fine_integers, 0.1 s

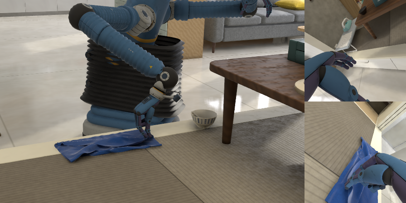R 440 -954 52, 6 1 -100, -76 -65 -5, 0, tips 16 32 144, 15 47 144, 6 36 71, -9 35 59. L 703 -28 426, 0 0 -100, -100 0 0, 116, tips 15 27 139, 23 -111 142, 6 -111 142, -10 -112 137. Camera 993 -2520 749, -31 90 -32, 94 33 2
43963,-95424,5182,-28240,12931,-818,0,1615,3206,14388,1509,4703,14358,630,3643,7145,-895,3457,5916,70305,-2780,42649,22201,-22196,6,11620,1518,2683,13881,2302,-11088,14217,602,-11090,14208,-1048,-11159,13743

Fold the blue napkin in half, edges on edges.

44002,-95393,5115,-28241,12935,-797,0,1500,4015,14385,1649,3768,13970,713,3648,6921,-893,3461,5908,70304,-2774,42618,22208,-22187,-12,11620,1518,2683,13881,2302,-11088,14217,602,-11090,14208,-1048,-11160,13743
